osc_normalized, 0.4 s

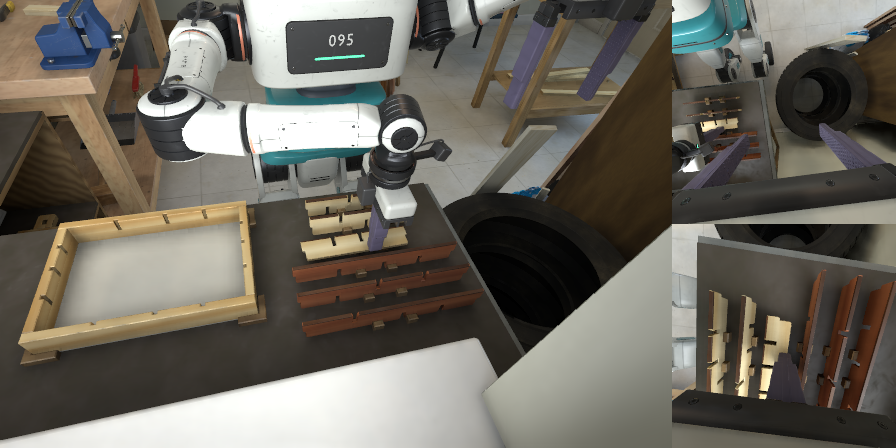R 438 1 44, 0 0 -100, 100 -4 0, 0. L 403 271 300, 0 0 -100, 0 100 0, 128. Base. Camera 823 -205 576, -63 21 -75, 26 96 5

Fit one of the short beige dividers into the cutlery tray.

[0.001, -0.003, 0.169, -0.001, -0.007, 0.000, 0.59, 0.000, -0.085, -0.053, 0.001, -0.002, 0.097, -0.37, 0.000, 0.000, 0.000]
